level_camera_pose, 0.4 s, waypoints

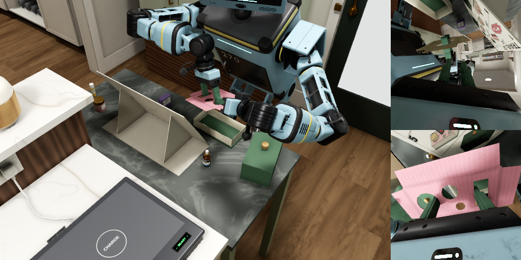R 61 842 1019, 19 92 -34, -46 39 80, 75. L 93 747 901, -46 39 80, -87 -37 -32, 23. Base. Camera 1022, 0 70 71, 100 0 0
R515710505519592466454539580075 L523687475454539580413463468023 B500500500

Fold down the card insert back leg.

R515710505519592466454539580065 L522687471454539580422440485023
